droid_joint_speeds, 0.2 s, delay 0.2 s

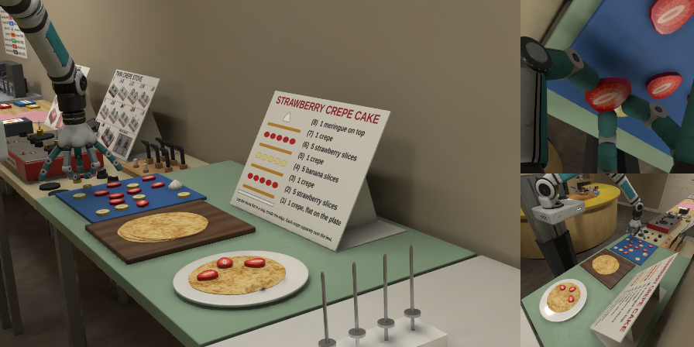R joints -40 60 78 0 41 154, 544 401 51, 0 0 -100, -41 -91 0, 29, tips 0 -25 133, 102 -33 138, 12 17 133, -12 17 133, -101 -33 138. Torso joints 830. Base. Camera -313 -1355 544, 62 74 -26, 75 -65 -6

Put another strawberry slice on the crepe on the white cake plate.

[0.13, -0.19, 0.39, 0.00, -0.20, -0.11, 0.84, 0.000, 0.000, 0.000, 0.000, 0.000, 0.000, 0.000, 0.000, 0.000, 0.000, 0.000, 0.000, -0.007, -0.005, -0.002, 0.000, 0.000, 0.000, 0.00]
